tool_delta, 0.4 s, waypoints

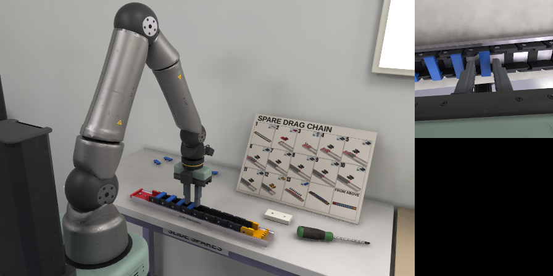R -35 550 982, 0 100 0, 86 0 -51, 26. Base. Camera 603, 1 32 95, 100 -2 0

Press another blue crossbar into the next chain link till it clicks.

R584390465500500477500 B500500500
